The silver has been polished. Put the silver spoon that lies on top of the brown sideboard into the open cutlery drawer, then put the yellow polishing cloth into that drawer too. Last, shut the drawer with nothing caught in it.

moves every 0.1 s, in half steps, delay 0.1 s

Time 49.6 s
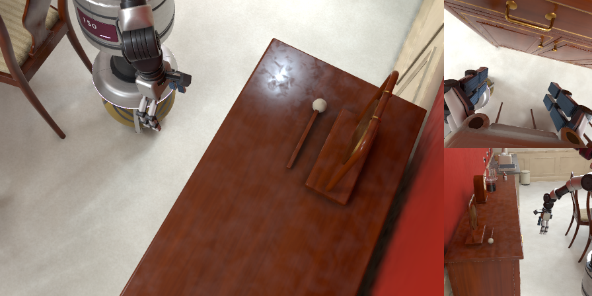C565 R482787408518598491454500411120e450681481

done
